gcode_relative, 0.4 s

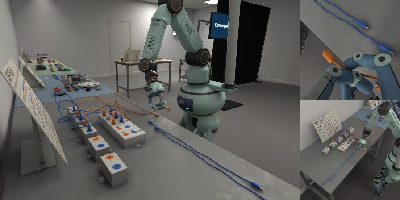R 380 162 68, 0 56 -83, 1 -83 -56, 14, tips 0 28 101, 5 -7 123, -5 -7 123. Base. Camera 904 837 390, -53 -80 -30, -83 55 1

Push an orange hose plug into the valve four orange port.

G91 G1 X0.9 Y-1.9 Z-5.5 A0.0 B0.0 C0.0 S20.2
M100 (index) 0.0 0.1 -1.0
